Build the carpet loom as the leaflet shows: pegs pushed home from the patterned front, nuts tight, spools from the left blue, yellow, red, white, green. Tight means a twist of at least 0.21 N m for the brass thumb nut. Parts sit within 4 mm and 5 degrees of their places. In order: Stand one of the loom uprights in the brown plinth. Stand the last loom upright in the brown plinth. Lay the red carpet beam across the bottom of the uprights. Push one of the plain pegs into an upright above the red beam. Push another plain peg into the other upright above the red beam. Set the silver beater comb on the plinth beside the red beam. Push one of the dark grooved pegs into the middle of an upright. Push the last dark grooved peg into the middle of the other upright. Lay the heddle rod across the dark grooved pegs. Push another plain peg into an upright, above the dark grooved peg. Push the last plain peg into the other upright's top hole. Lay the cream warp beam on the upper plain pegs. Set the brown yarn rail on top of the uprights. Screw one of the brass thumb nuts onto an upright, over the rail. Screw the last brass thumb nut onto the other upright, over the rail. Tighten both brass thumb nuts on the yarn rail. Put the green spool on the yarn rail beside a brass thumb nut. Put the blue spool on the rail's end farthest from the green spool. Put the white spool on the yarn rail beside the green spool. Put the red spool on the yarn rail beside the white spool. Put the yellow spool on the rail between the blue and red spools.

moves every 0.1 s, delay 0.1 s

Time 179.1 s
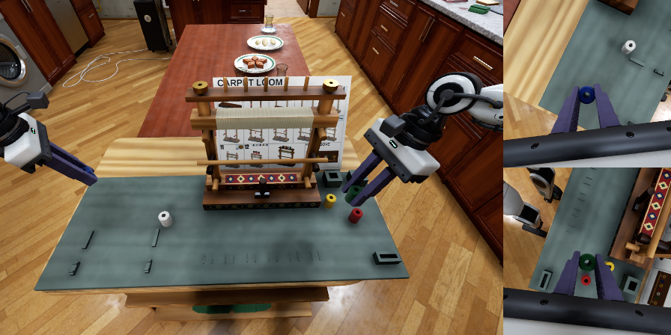C549 R556609326469595492476500597027e622534273 L401612341527595516559497419026e369537257 E500549

R487451507499503501500e493479506 L537461508500509499500
R485451508499503500500 L537462507500508499500e512487520
R483452510500503499500 L537462507500508499500e514484521
R481454513500503500500 L537462508500508500500e516484521
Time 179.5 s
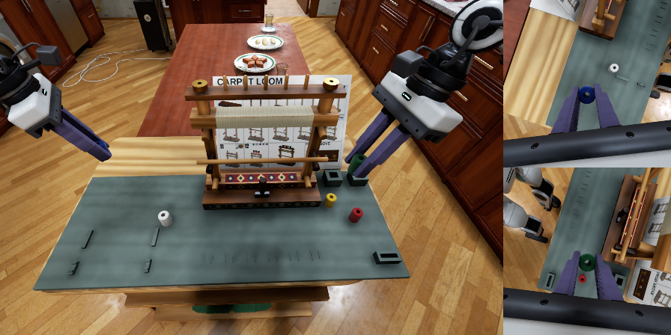C549 R550587328468594492481501598027e619525275 L417594345529595512547497412026e374532265 E500549

R480456516500503500500 L537462508500508500500e518484521
R479457518500504500500 L538462507500508500500e520483521
R478458520500504500500 L539463507501508500500e523482522
R478460522501504500500 L540463508501509499500
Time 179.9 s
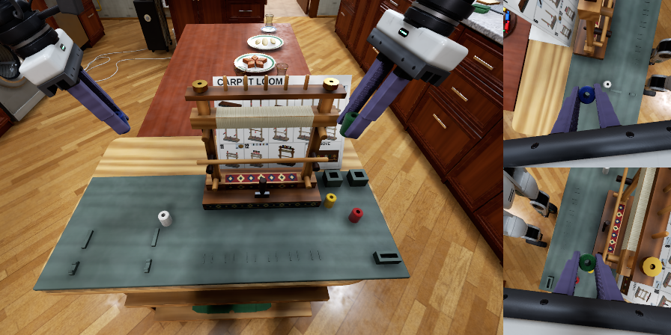C549 R541567335468594494486502599027e610516282 L433577348531595509536497407026e382524275 E500549

R476463526501504499500 L540465508501509500500
R475468531501504499500 L542467507501508500500
R477479532501504499500 L544469507501507500500
R482491530502504500500 L546471508501508500500
